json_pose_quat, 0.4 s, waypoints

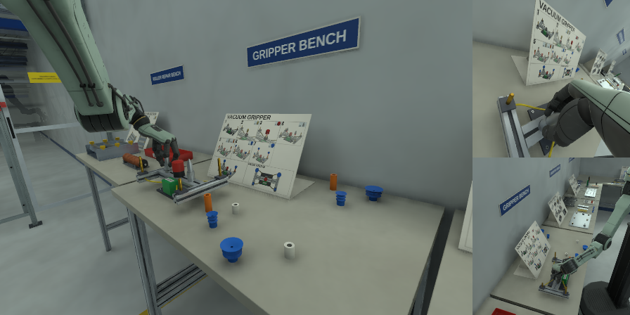R 638 233 952, 1 0 -100, 12 -99 0, 18, tips 18 36 148, 31 73 149, 8 74 149, -13 52 67. Base. Camera -126 -319 1193, 92 31 -26, 30 -95 -7
{"arm": {"position": [0.638, 0.233, 0.952], "rotation": [0.002, -0.998, -0.061, -0.006], "gripper": 0.018, "thumb": [0.018, 0.036, 0.148], "index": [0.031, 0.073, 0.149], "middle": [0.008, 0.074, 0.149], "ring": [-0.013, 0.052, 0.067]}, "base": [0.000, 0.000, 0.000]}

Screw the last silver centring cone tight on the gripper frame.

{"arm": {"position": [0.639, 0.231, 0.952], "rotation": [0.001, -1.000, -0.022, -0.002], "gripper": 0.004, "thumb": [0.023, 0.052, 0.143], "index": [0.030, 0.066, 0.147], "middle": [0.008, 0.069, 0.147]}, "base": [0.000, 0.000, -0.001]}
